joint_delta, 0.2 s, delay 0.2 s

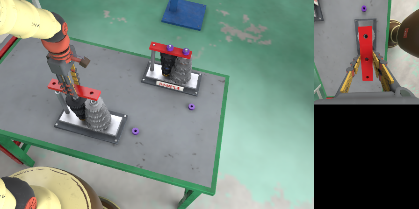R joints -12 -4 34 106 0 44 -80, 467 89 258, -1 -1 -100, -100 -4 1, 40. Torso joints 280. Base. Camera 31 -310 1007, 53 9 -85, 28 -96 7

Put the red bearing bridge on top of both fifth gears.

R500515520504501459501490 B500500500
